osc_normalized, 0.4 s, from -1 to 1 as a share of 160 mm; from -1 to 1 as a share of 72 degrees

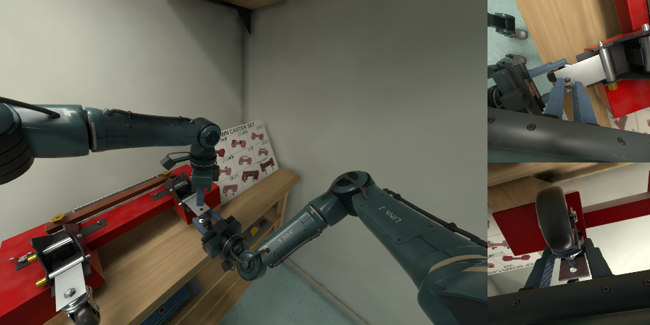R 494 6 103, 86 51 0, -51 86 0, 43. L 497 5 178, 1 18 -98, 100 -6 -1, 14. Base. Head -15 31. Camera 116 -24 522, 83 -23 -52, -27 -96 0

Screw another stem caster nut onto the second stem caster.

[0.004, 0.004, 0.050, -0.003, 0.005, 0.000, 0.40, 0.000, 0.000, 0.000, 0.000, 0.000, 0.000, 1.00, 0.000, 0.000, 0.000, 0.000, 0.000]
